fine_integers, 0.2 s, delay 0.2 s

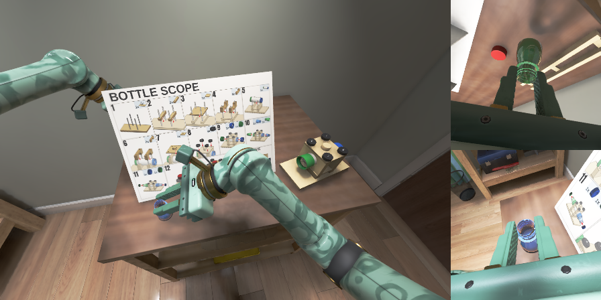R 372 154 861, -14 85 -50, 99 16 0, 23. L 678 330 860, 29 -37 -88, 80 60 0, 23. Base. Head 3 48. Camera 214 4 1221, 67 3 -74, 5 -100 0
37200,15366,86117,-14325,-16841,-8224,2333,67835,33037,85971,11953,24028,-2956,2333,0,0,0,516,8331

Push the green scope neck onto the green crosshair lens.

37282,14991,87057,-14429,-16723,-8186,2078,67915,32966,87047,12257,23749,-2929,2086,-14,17,3,516,8331
